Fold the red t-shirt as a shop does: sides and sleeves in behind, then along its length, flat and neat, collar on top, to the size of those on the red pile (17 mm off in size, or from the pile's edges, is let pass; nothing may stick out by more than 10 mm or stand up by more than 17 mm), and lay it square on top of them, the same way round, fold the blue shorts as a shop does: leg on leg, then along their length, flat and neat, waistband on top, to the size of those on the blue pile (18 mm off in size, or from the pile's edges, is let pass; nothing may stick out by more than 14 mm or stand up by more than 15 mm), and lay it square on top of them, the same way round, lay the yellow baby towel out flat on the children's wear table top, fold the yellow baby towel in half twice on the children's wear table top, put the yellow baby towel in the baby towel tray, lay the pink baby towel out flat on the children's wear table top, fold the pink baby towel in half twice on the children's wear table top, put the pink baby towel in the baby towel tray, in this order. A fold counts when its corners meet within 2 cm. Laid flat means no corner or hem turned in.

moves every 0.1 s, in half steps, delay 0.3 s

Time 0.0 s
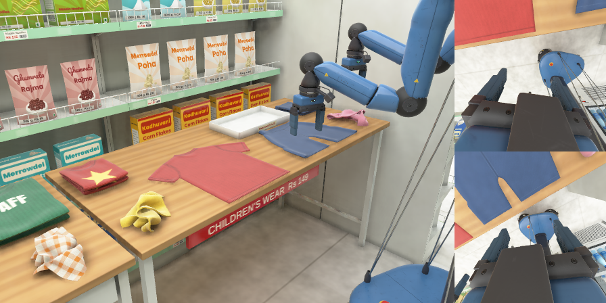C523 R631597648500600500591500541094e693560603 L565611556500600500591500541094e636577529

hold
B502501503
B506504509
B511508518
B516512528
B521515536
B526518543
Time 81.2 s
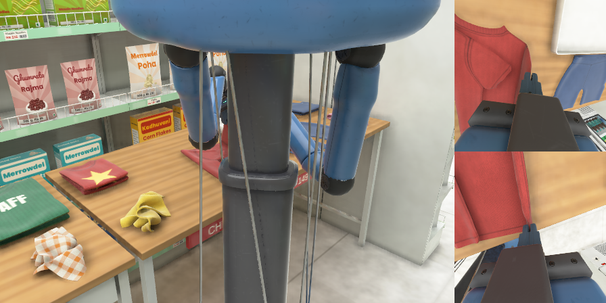C523 R540649564502598521582486556004e573620486 L493628632517593532578467553002e474611542

R489502494503498497500 L467512478504502487500
R489502494504500495500 L467516478504502487500
R489504494 L469520479504502487500
R492506493503500497500 L471522480504502487500
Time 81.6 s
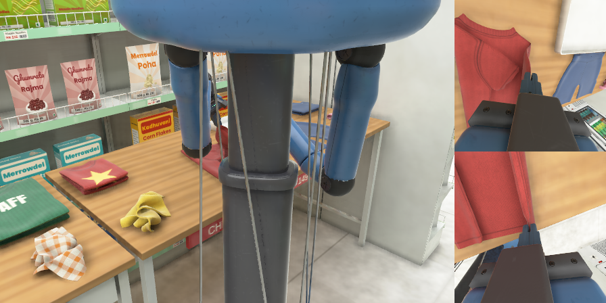C523 R538649562506597523581482556004e573620485 L486630627527590536575457551002e470614535

R492506493503500497500 L471526480504502487500
R492506493501500496500 L471528480504502487500
R493508496501500496500 L473528478504502487500
R493508496501500496500 L477526482504502487500
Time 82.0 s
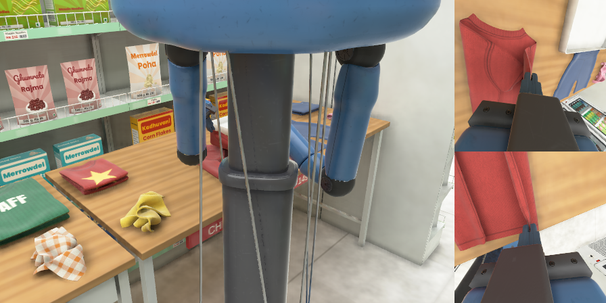C523 R536650561509596525581478555004e573621484 L479634623537585538571448548002e467617527

R493506496501500496500 L478526484504502489500
R493504496501500496500 L478526484504502489500
R493506496501500496500 L480524485503502491500
R493506496501500496500 L483522488503502491500
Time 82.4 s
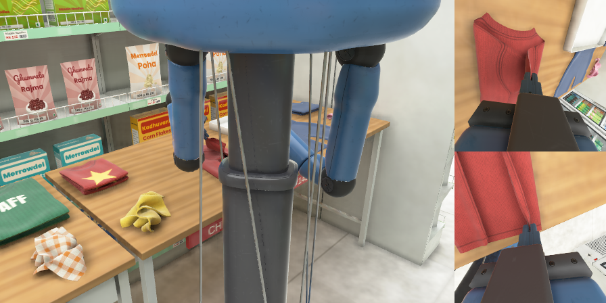C523 R534652560511596526580476555004e573621484 L473641619546579540566439545002e465618521

R495504496 L485522487503502491500
R497504497501500498500 L487520487503502492500
R497504497 L491516490499504496500
R497502497501500498500 L492514493499504496500
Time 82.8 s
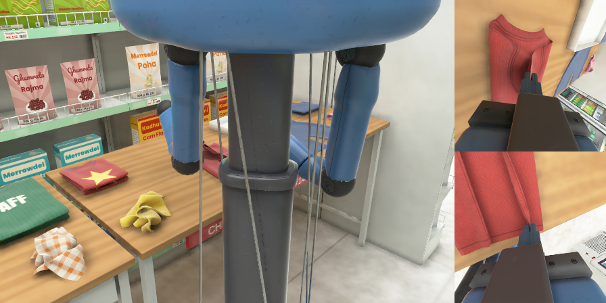C523 R532653559514595527579473555004e573621484 L468647615553574541561433542002e465619517

R496502499 L492514493
R496502499501500498500 L494512494499500497500
R497502497 L496510494499502496500
L497506495
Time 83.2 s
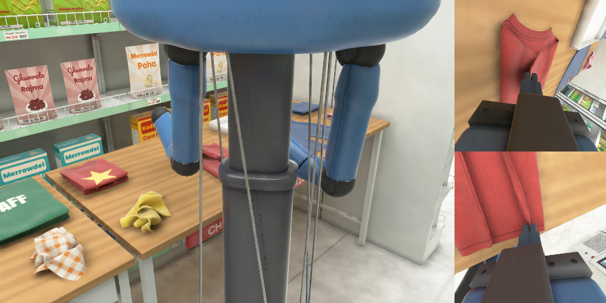C523 R532654558515595527579472555004e573621484 L466650613557572540559430540002e464619517

hold
hold
hold
R498500499 L496500499
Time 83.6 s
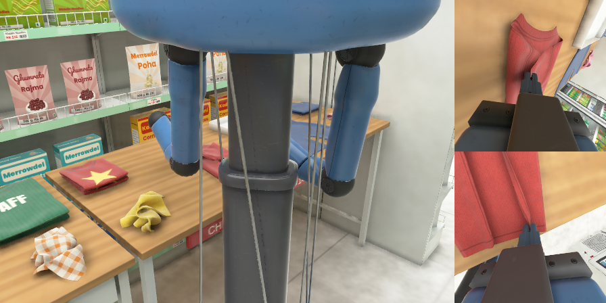C523 R531655558516595528579471554004e573621484 L466652612559571539558429540002e464619517

R495500496 L495500496
R491500495 L493500496
R492500493 L493500496
R494498494 L494500494
R495498496 L496500494
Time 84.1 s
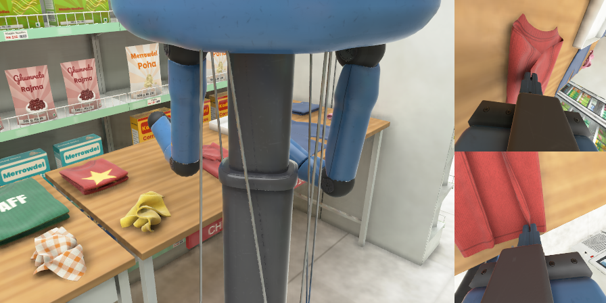C523 R530655558516595527579471554004e572620484 L465652612558571539558429540002e464619516

hold
hold
hold
R500500500500500500514 L500498500500500500514
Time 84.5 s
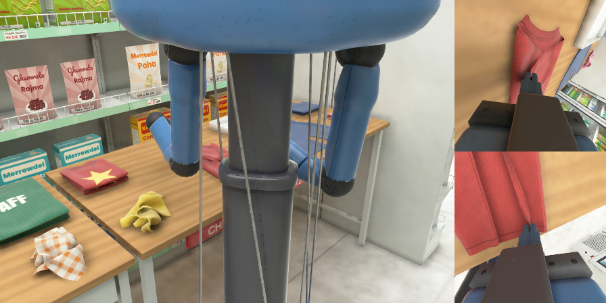C523 R529654557516595527579471554004e572620484 L464652611559571539558429540002e464619516

R499500497500500500508 L500498500500500500509
R499498497 L498496499
R499498497499500502515 L498494499500500500518
R497498497 L498494499
R493498496499500502512 L496494499500500500512
R488498492496500507500 L493492496499500504500
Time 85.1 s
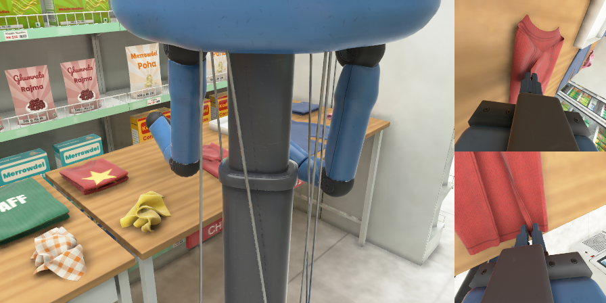C523 R529654556515595527579472555012e572620484 L463651611558571539559430540011e464619516

R483496488494500511510 L486490491496500507506
R479496487494500513500 L480488485496500507500
R476498483493500515500 L474484483496500507500
R477496486493500515500 L477484482495500509500
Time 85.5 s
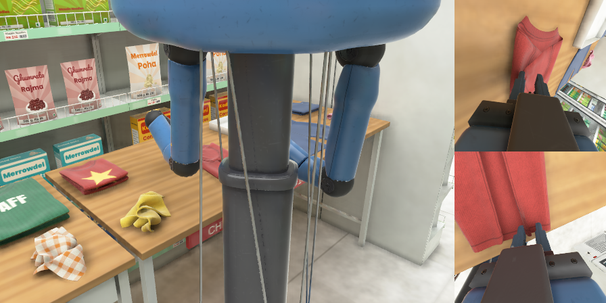C523 R527654555512596525580476555027e572620484 L462650610557572539560431541027e463619516

R482492490494498513507 L479480482494498511507
R487486494496498511500 L481478481493496515500
R491480495497500509500 L483476482494496519500
R493474496497500509500 L485476482496498520500
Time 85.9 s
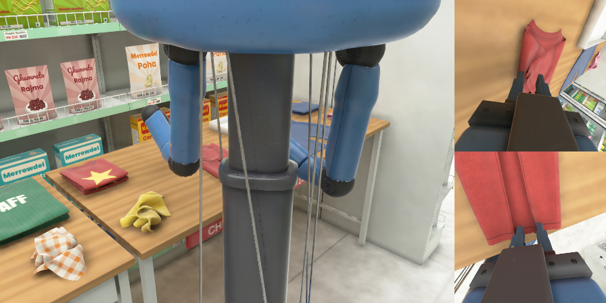C523 R521653551500598520582488557034e573621484 L456646606551578536565438544034e463619516

R493468496499500508500 L486476485494498517500
R494466498499500508500 L488476485495496515500
R496466501497500508500 L490476486496496513500
R498470499498500506500 L492478487496498511500
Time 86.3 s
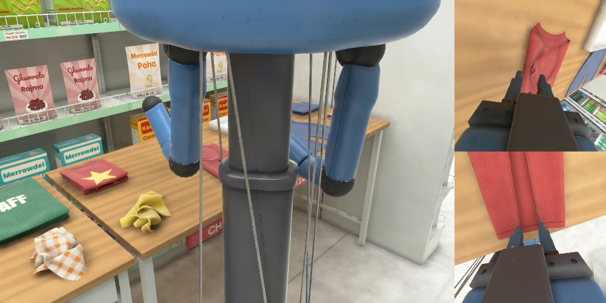C523 R520648551494598518582495557034e572620484 L453641602540585534571448548034e463619516

R498476499499500504500 L493482489497498509500
R498486499 L496490494498498506500
L499496497
hold
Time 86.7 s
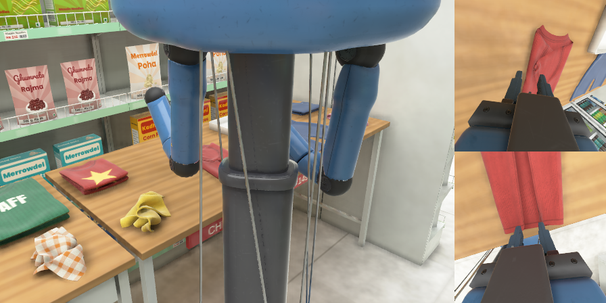C523 R519641550489598517582499557034e571620486 L451636599530590532574456551034e464619516

hold
hold
B501498506
B503494516
B506490526
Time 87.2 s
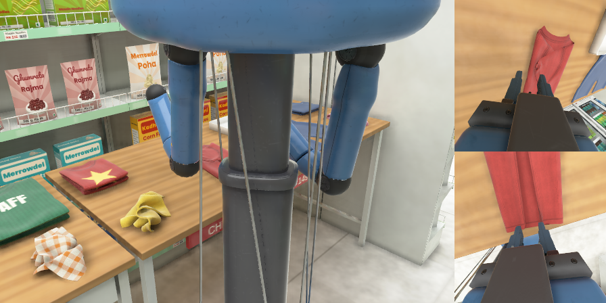C523 R519640550488598517582500557034e571620486 L450635599529590532575458552034e464619516

B509487536
B511484546
L501500503 B513481555
B515479563
